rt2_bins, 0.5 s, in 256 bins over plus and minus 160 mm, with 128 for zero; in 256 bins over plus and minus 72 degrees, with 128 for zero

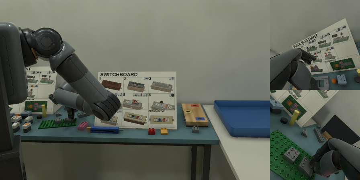R 461 -317 798, 5 -1 -100, 98 -21 5, 0, tips 16 45 122, 24 51 125, 6 47 123, -14 42 57. L 601 -58 1045, 0 0 -100, -100 0 0, 96, tips 17 13 122, 29 -106 123, 6 -107 125, -18 -107 121. Base. Camera -830 -177 1286, 89 -36 -27, -38 -92 -3

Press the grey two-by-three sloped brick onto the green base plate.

0 132 126 146 128 128 128 249 124 96 142 130 151 135 128 149 136 128 127 133 128 128 128 128 128 128 0 128 128 128 128 128 128 128 128 128 128 128 128 128 128 128
